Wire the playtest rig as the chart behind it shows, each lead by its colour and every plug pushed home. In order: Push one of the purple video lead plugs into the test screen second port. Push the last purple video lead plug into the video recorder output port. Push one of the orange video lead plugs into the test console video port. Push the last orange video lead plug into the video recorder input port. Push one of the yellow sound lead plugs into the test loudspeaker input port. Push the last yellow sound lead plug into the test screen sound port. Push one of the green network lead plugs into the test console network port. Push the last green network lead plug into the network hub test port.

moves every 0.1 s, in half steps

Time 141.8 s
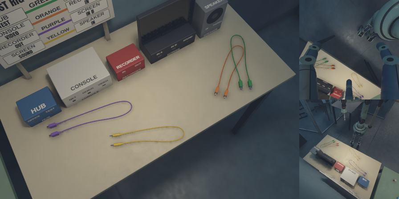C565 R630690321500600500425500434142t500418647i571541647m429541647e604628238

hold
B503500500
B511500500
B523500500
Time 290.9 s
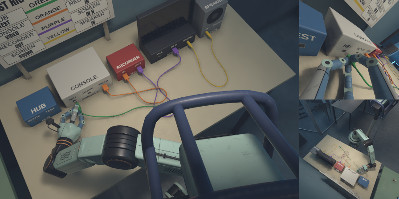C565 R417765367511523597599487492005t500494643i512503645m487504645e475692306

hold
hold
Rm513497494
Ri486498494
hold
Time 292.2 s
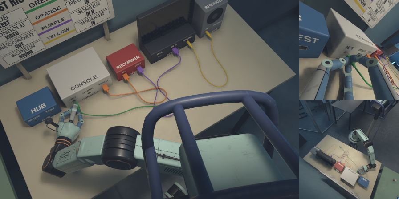C565 R416766368511522597599487492005t500494643i512504645m487504646e474694306

R497500503500502500500
R498500505
R498500505
R498502505m514498493
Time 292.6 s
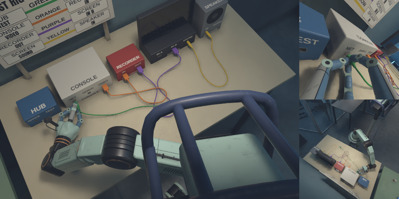C565 R415766369511522597599487491005t500494643i512504645m487504646e474695306

R498502505
hold
R499500503
hold
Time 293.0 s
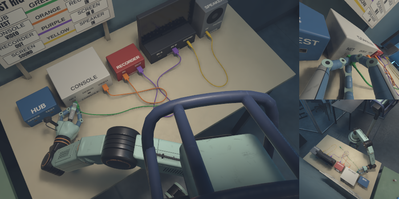C565 R415766369511521597599487491005t500495643i512504645m488505645e474696306

hold
R500502504499500503500t500504498i483497492m516496492
R499504507498500505500t500505497i481496490m518494490
R498504510501500497500m519494490
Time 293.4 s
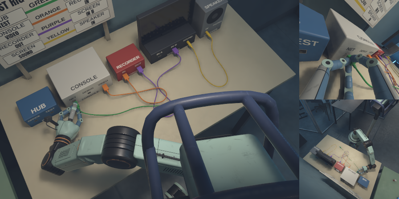C565 R415766370511522597599489491004t500496642i512505645m488505645e474696307

R496506511505500491500i481495489
R493504509i481495490
R496502511499500503500m520494489
hold
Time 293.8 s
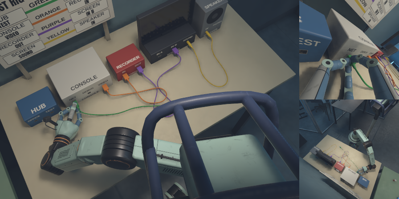C565 R414767370512521597599487491004t500497641i511505645m487505646e473698307

Rm520495489
R499500507498498501500
hold
Rm521495489
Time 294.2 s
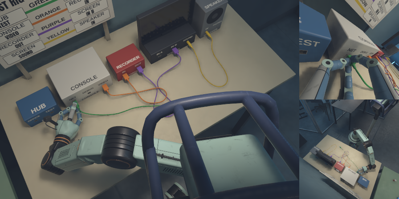C565 R414766370511521597599487491004t500497641i511505645m487505646e474697307

Rm520496489
R497502508500500500500t500502498
R498502510t500502499i486496493m515495493
R501500506491500495500t500501500i495498498m506499498
R502498504486500493500t500499500i501500500m499500500
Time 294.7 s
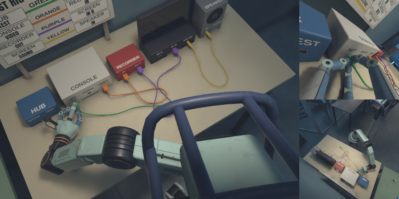C565 R414766370512523597599486492004t500497641i511506645m486505646e474697307

R503498501489500494500t500497500i503501500m498502500
R506500498t500495500i504502500m497502499
R507500495501494497500
R507500495504484494500m499502500
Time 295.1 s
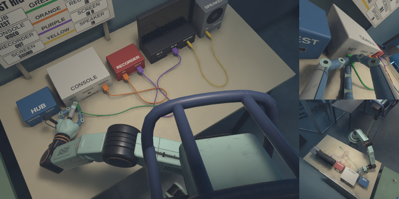C565 R415766370511526596598482494012t500492641i515507645m483507646e475694307

R514502492507466486500i500501500
R521500489510450478500t500495503i500501501m501501501
R524500490513436470500t500493503i501501501m501501500
R523502492514430468500t500493503m501501500
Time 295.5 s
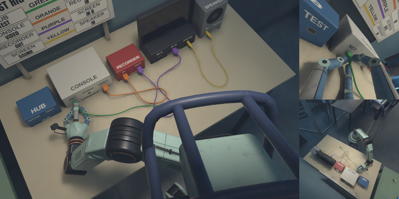C565 R418766368480520596590466526017t500487644i516508646m483508646e479682309

R517504493512438473500t500496501
R510504498508452479500t500497501i501501500
R504502498504474489500t500497501
Rm500501500
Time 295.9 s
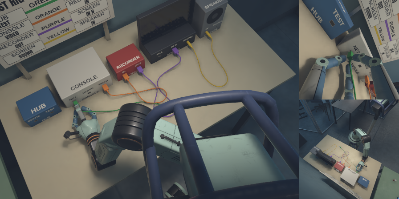C565 R420767367450519585570451552020t500483645i517509646m483509646e484675314

R500500500t500498501
R501500502500500500500i500501501
hold
Rt500504500i496498500m503498500
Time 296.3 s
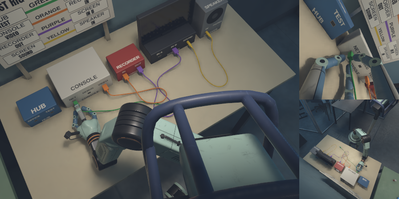C565 R420767367450519584570451552022t500481646i517510647m484509646e484675315

R499498503
R500498504499500498500t500504501i495497500m504498501
R498498505t500504500i496498500m504498500
R493500505t500502500i499499500m502499500
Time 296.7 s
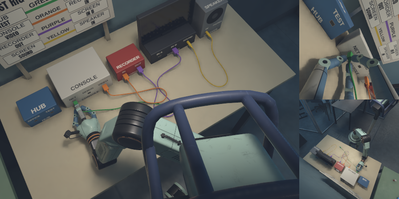C565 R420767367450519584569451552014t500485647i513508647m486508647e485674315

R492500506t500507496i491495495m509495495
R492500506t500512494i485491491m515492491
R493500509t500506498i492495496m509496496
R494500511t500503499i496498498m506497497
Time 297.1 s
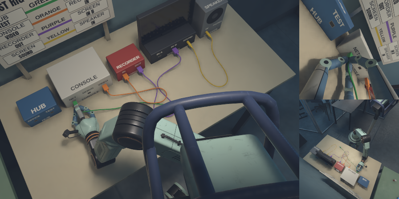C565 R419767368450520584569450552005t500489645i508504644m489505645e485675315

R491500515t500504499i495497498m508497497
R490500517t500505498i494497497m509496496
R491502519t500506497i493496496m510496495
R492500517t500507497i492495496m511495494
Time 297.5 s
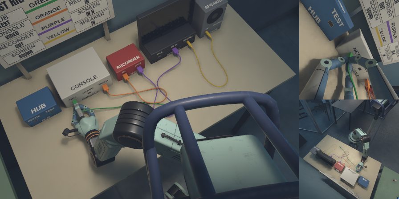C565 R418767369450520584569450553005t500490645i508505644m489505646e485675316

R490500517t500507496i491495495m512494493
Rt500508496i490494495m513494493
Rt500509495i489493494m514493492
Rt500510495i488493493m515493491
R491502515m516492491
R495502509t500505497i493496496m511495494
R499502503t500496500i503502500m501501499
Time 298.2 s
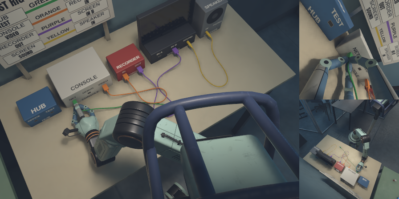C565 R418767369450520584569450553005t500489645i508504644m489505645e485675316

R502502495t500490501i509506502m494505501
R503502486t500489502i511507503m492506501
R499498478491500495500m492505502
R496496476485500491500t500498501i504502501m496502501
